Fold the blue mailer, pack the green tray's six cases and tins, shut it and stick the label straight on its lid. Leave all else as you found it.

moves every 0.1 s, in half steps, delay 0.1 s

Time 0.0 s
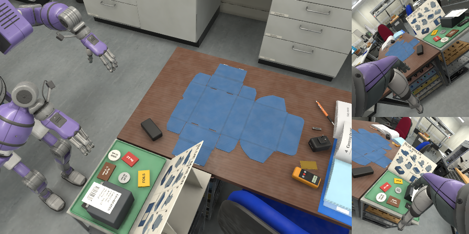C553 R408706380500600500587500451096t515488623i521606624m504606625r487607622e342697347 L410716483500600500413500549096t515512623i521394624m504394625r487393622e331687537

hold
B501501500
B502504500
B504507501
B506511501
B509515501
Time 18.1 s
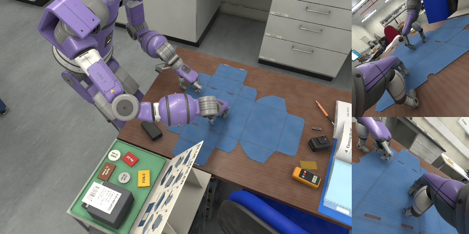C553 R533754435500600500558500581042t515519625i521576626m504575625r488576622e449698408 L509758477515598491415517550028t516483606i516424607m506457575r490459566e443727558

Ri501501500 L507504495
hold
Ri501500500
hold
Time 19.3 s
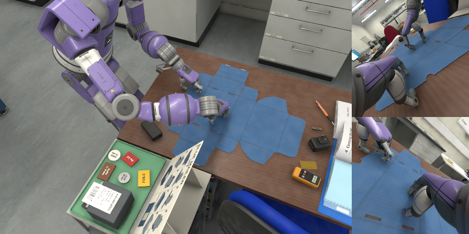C553 R533754435500600500558500581043t515518625i521575626m504575625r488576622e449698408 L509758477515598491415517550027t516483606i516424607m506457575r490459566e444727558

Ri500500499 L504494498
Rt499502499 L504494496t500499500
L504494496
L502492498
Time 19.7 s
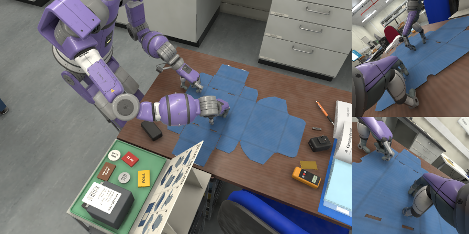C553 R533754435500600500558500581043t515518624i521575625m504575625r488576622e449698408 L510757477515598491415518550028t516483607i516424607m506457575r490459566e444727557

Ri500501501 L502492498
Rt500506500i500498501m500499500 L502494498
Rt500508499i500497500m500498500 L502496498
L502496500
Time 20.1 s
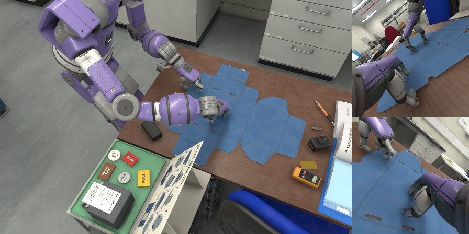C553 R533754435500600500558500581039t515520624i521574625m504575625r488576622e449698408 L510756477515598491415518550027t517482607i516424607m506457575r490459566e445727557

Rt500503500
Rt500499500i500499500
Rt500497501m500501500
Rt500496501i500500501 Li503505503
hold
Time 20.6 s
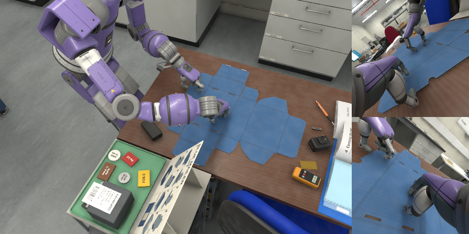C553 R534754435500600500558499581034t515525623i521573625m504574625r488576622e449698408 L510755477515598491415518550027t517482607i516424608m506457575r490459566e445727557

Rt500496501 Li504509497
Ri500501500 Li503510497
Rt500497500 Li503509496
Li502509496
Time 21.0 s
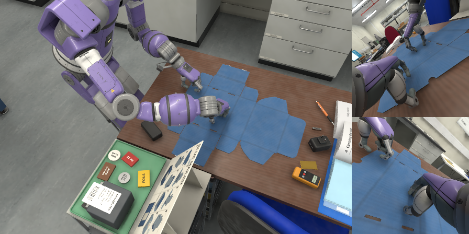C553 R534754435500600500558499581036t515523624i521573625m504574625r488576622e449698408 L510755477515598491415518550021t517482607i521436607m506457575r490459566e445727557

Li501509495
Rt500497501 Li500508495
Rt500497501 Li499507495
Li499507495
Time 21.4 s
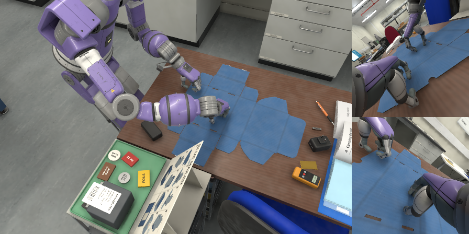C553 R534754435500600500558500581037t515523624i521574625m504574625r488576622e449698408 L510755477515598491415518550016t517482607i522446600m506457575r490459566e445727557

Li499507496
Li499506496
Li499506496
L498502498i499506496
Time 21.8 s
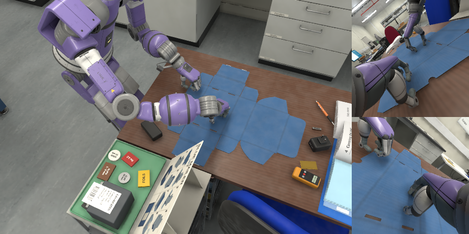C553 R534754435500600500558500581037t515523624i521574625m504574625r488576622e449698408 L510755477515598491415518550012t517482607i521453596m506457575r490459566e445727557

L493502495502494504500i500506496e501500492
L485502490503490506500i500506496e500502484
L484502486503490506500i500505496e504504480
L484504482503494506500i499505496e510504481
